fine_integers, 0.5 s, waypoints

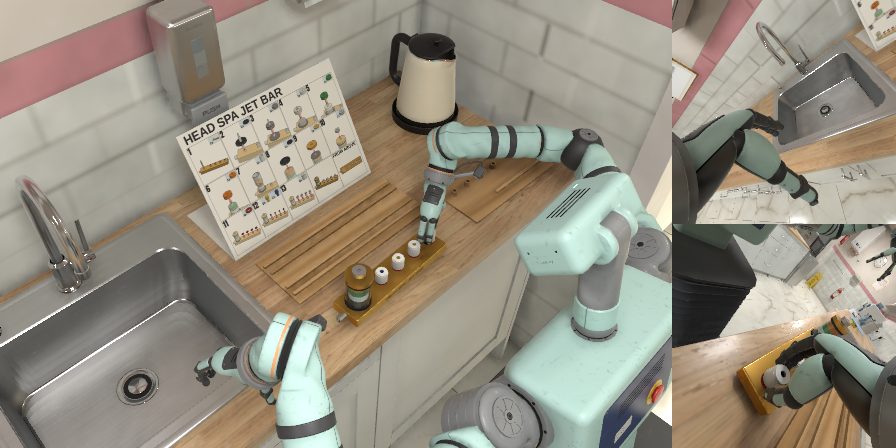R 486 -110 53, 0 0 -100, -35 94 0, 33, tips 12 17 104, 21 62 106, 5 62 105. L 356 478 272, 0 1 -100, -91 -42 -1, 81, tips 13 10 103, 18 -89 104, 3 -90 105. Base. Camera -89 690 1118, 50 -46 -73, -68 -73 -1
48601,-10995,5319,5584,-30911,27,3276,1223,1653,10411,2052,6187,10562,530,6190,10522,35641,47789,27217,-26393,16883,0,8060,1271,1031,10332,1783,-8903,10426,342,-8952,10525,0,0,0

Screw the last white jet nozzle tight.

48526,-10862,5329,8271,-30279,11,1911,1279,2199,10425,2011,5458,10566,529,5429,10527,35581,47849,27209,-26397,16886,-5,8060,1268,1030,10332,1784,-8903,10426,342,-8952,10525,11,6,1
